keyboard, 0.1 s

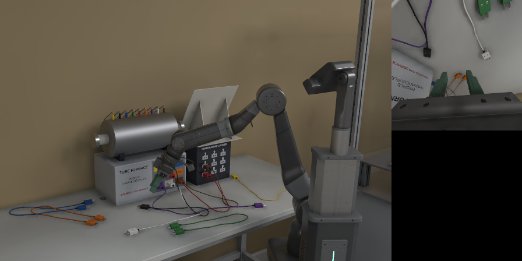R -158 641 1567, -50 86 -2, 6 1 -100, 39. Base. Camera 781, 0 25 97, 100 -1 0

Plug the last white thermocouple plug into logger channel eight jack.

> a9 f9 s23 q6
